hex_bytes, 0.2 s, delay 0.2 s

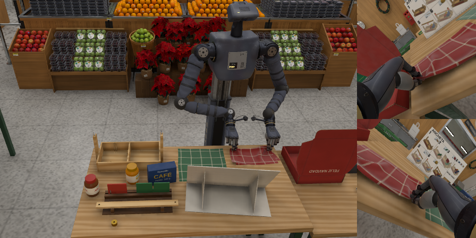R 369 1208 1487, 2 94 -34, 5 -34 -94, 0, tips 14 39 125, 25 48 125, 6 50 126, -10 43 56, -22 42 51. L 589 1207 1493, 1 94 -34, -4 34 94, 0, tips 15 -38 125, 24 -48 125, 8 -49 126, -10 -43 56, -22 -42 51. Base. Camera 1231, 1 56 83, 100 -2 0

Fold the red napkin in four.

800800800800800800FFF7FB7CD81780B82C81180382F805800800800800800800800800800800800800FFF7FA82E81080E7CE8168027CF80F80180880F800800800800800800
